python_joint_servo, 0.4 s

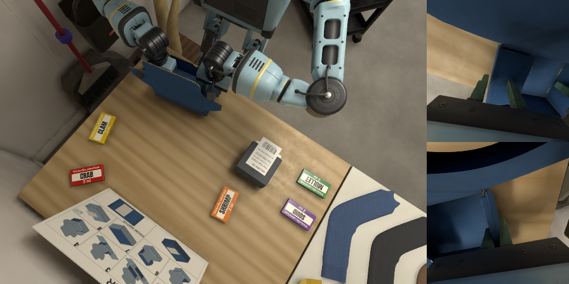R joints 60 33 -72 117 52 -98 70, 348 -122 831, 0 0 -100, 8 -100 0, 8. L joints 88 31 -96 122 68 -83 98, 330 80 882, 1 -5 -100, 9 -99 5, 40. Torso joints 481. Base. Camera 742 265 1766, -27 -10 -96, -48 88 4
right.servo_j([1.049, 0.581, -1.254, 2.039, 0.907, -1.703, 1.219])
right.gripper.move(0.008)
left.servo_j([1.530, 0.537, -1.678, 2.135, 1.180, -1.445, 1.718])
left.gripper.move(0.040)
torso.move(0.481)
base.move(0.000, 0.000, 0.000)

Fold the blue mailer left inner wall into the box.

right.servo_j([1.042, 0.577, -1.263, 2.025, 0.895, -1.688, 1.212])
right.gripper.move(0.000)
left.servo_j([1.525, 0.504, -1.696, 2.096, 1.177, -1.470, 1.720])
